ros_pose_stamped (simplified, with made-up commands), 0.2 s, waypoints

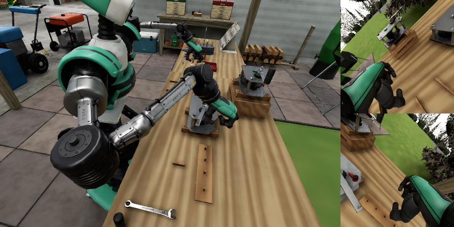R 468 -255 1050, 0 0 -100, 100 1 0, 20, tips 16 22 106, 17 72 108, 7 43 74, -10 40 66, -21 39 59. L 445 375 1023, 0 0 -100, -94 34 0, 21, tips 17 -22 107, 17 -72 108, 6 -44 74, -10 -40 66, -22 -39 59. Base. Camera 284 -702 1447, 2 78 -62, 100 1 5
right_pose: {position: {x: 0.4680, y: -0.2550, z: 1.0495}, orientation: {x: -0.704, y: -0.710, z: 0.000, w: 0.000}}
right_gripper: {position: 0.0203}
right_thumb: {thumb_x: 0.0164, thumb_y: 0.0223, thumb_z: 0.1065}
right_index: {index_x: 0.0170, index_y: 0.0719, index_z: 0.1077}
right_middle: {middle_x: 0.0065, middle_y: 0.0434, middle_z: 0.0739}
right_ring: {ring_x: -0.0098, ring_y: 0.0403, ring_z: 0.0662}
right_little: {little_x: -0.0214, little_y: 0.0394, little_z: 0.0593}
left_pose: {position: {x: 0.4451, y: 0.3749, z: 1.0231}, orientation: {x: -0.573, y: 0.820, z: -0.001, w: 0.001}}
left_gripper: {position: 0.0211}
left_thumb: {thumb_x: 0.0172, thumb_y: -0.0219, thumb_z: 0.1069}
left_index: {index_x: 0.0167, index_y: -0.0722, index_z: 0.1077}
left_middle: {middle_x: 0.0065, middle_y: -0.0437, middle_z: 0.0738}
left_ring: {ring_x: -0.0101, ring_y: -0.0397, ring_z: 0.0658}
left_little: {little_x: -0.0216, little_y: -0.0394, little_z: 0.0594}
base: {forward: 0.0000, left: 0.0000, turn_left: 0.000}

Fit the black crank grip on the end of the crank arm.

right_pose: {position: {x: 0.4684, y: -0.3009, z: 1.0430}, orientation: {x: -0.697, y: -0.717, z: 0.000, w: 0.000}}
right_gripper: {position: 0.0205}
right_thumb: {thumb_x: 0.0164, thumb_y: 0.0224, thumb_z: 0.1065}
right_index: {index_x: 0.0166, index_y: 0.0725, index_z: 0.1076}
right_middle: {middle_x: 0.0065, middle_y: 0.0436, middle_z: 0.0731}
right_ring: {ring_x: -0.0098, ring_y: 0.0403, ring_z: 0.0663}
right_little: {little_x: -0.0216, little_y: 0.0396, little_z: 0.0588}
left_pose: {position: {x: 0.4452, y: 0.3751, z: 1.0232}, orientation: {x: -0.573, y: 0.820, z: -0.001, w: 0.001}}
left_gripper: {position: 0.0207}
left_thumb: {thumb_x: 0.0171, thumb_y: -0.0218, thumb_z: 0.1068}
left_index: {index_x: 0.0163, index_y: -0.0715, index_z: 0.1077}
left_middle: {middle_x: 0.0065, middle_y: -0.0436, middle_z: 0.0737}
left_ring: {ring_x: -0.0101, ring_y: -0.0396, ring_z: 0.0662}
left_little: {little_x: -0.0214, little_y: -0.0394, little_z: 0.0586}
base: {forward: 0.0000, left: 0.0002, turn_left: 0.001}
